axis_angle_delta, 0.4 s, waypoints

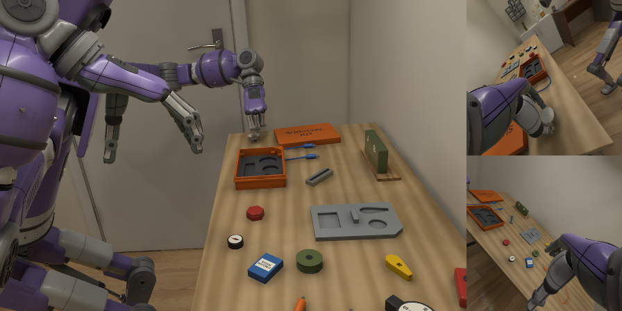R 274 -400 251, 0 0 -100, 100 0 0, 96, tips 15 -12 123, 21 106 124, 4 106 125, -13 107 122. L 540 160 21, 0 0 -100, 17 99 0, 20, tips 15 -22 124, 15 -69 125, 6 -44 66, -10 -41 58. Base. Camera 307 -918 451, 14 90 -41, 97 -20 -11

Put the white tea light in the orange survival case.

left position: 0.0 0.0 2.0; gripper: 0.5; thumb: 0.1 -1.1 -0.2; index: 0.1 1.0 -0.2; middle: 0.0 -0.1 -0.3; ring: 0.0 -0.1 -0.2
